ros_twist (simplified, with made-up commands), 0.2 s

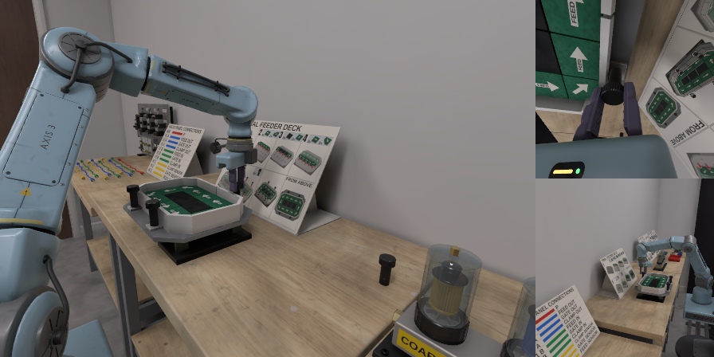R 527 189 116, 0 1 -100, 92 40 0, 26. Base. Camera 124 -380 315, 64 73 -26, 75 -66 2

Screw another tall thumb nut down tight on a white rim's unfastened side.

twist: {linear: {x: 0.005, y: -0.026, z: 0.000}, angular: {x: -0.02, y: -0.03, z: -2.14}}
gripper: {position: 0.000}
cmd_vel: {linear: {x: 0.000, y: 0.000}, angular: {z: 0.00}}
